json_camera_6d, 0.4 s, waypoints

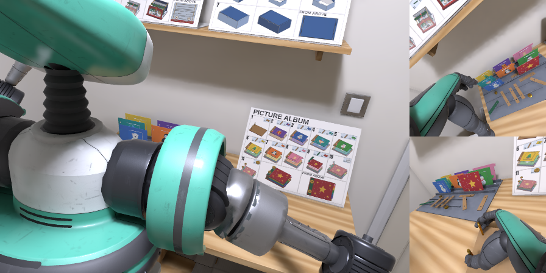R 12 225 958, -85 40 35, 16 -43 89, 62, tips 15 8 124, 23 84 125, 6 87 125, -10 43 56, -22 42 51. L -321 -225 916, -8 89 45, -22 43 -88, 96, tips 15 12 123, 21 -106 124, 4 -106 125, -13 -107 122, -28 -104 102. Base. Camera 679, 8 -89 -45
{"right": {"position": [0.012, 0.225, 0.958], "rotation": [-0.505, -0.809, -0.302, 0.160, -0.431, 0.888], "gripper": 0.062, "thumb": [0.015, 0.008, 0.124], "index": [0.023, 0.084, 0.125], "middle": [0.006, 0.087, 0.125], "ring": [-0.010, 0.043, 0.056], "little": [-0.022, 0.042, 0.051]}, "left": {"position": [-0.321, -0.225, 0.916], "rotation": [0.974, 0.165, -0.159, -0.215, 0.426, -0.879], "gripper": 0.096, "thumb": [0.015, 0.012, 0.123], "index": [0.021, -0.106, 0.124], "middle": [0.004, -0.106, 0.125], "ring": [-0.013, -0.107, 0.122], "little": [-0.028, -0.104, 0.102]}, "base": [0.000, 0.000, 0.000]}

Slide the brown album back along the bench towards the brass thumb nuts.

{"right": {"position": [-0.043, 0.229, 0.943], "rotation": [-0.499, -0.809, -0.311, 0.146, -0.432, 0.890], "gripper": 0.048, "thumb": [0.016, 0.021, 0.124], "index": [0.024, 0.078, 0.125], "middle": [0.006, 0.077, 0.124], "ring": [-0.010, 0.043, 0.056], "little": [-0.022, 0.042, 0.051]}, "left": {"position": [-0.321, -0.226, 0.915], "rotation": [0.974, 0.165, -0.158, -0.215, 0.430, -0.877], "gripper": 0.096, "thumb": [0.015, 0.012, 0.123], "index": [0.021, -0.106, 0.124], "middle": [0.004, -0.106, 0.125], "ring": [-0.013, -0.107, 0.122], "little": [-0.028, -0.104, 0.102]}, "base": [0.000, 0.000, 0.000]}
